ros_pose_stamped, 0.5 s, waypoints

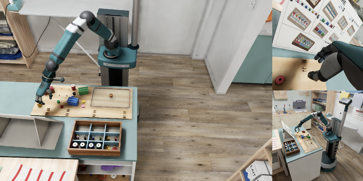R 585 -344 100, 0 1 -100, 82 -57 0, 40, tips 15 19 125, 21 74 126, 4 75 125. Base. Camera 1401 212 1133, -68 0 -73, -5 100 6
pose: {position: {x: 0.5846, y: -0.3436, z: 0.0999}, orientation: {x: -0.886, y: -0.463, z: 0.000, w: 0.003}}
gripper: {position: 0.0404}
thumb: {thumb_x: 0.0147, thumb_y: 0.0192, thumb_z: 0.1247}
index: {index_x: 0.0211, index_y: 0.0743, index_z: 0.1257}
middle: {middle_x: 0.0039, middle_y: 0.0748, middle_z: 0.1253}
base: {forward: 0.0000, left: 0.0000, turn_left: 0.000}

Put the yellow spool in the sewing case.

pose: {position: {x: 0.5705, y: -0.4104, z: 0.0778}, orientation: {x: -0.906, y: -0.424, z: -0.002, w: 0.001}}
gripper: {position: 0.0393}
thumb: {thumb_x: 0.0148, thumb_y: 0.0189, thumb_z: 0.1247}
index: {index_x: 0.0210, index_y: 0.0743, index_z: 0.1257}
middle: {middle_x: 0.0039, middle_y: 0.0749, middle_z: 0.1252}
base: {forward: 0.0000, left: 0.0000, turn_left: -0.001}
